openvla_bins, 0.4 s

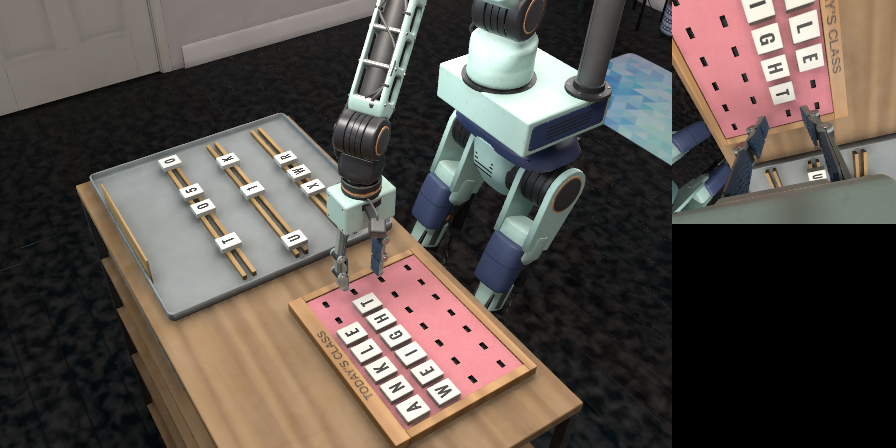R 41 80 1248, 1 75 66, -86 35 -38, 58. Base. Camera 957, -1 -75 -66

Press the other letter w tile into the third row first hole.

104 81 180 128 128 128 107 128 128 128
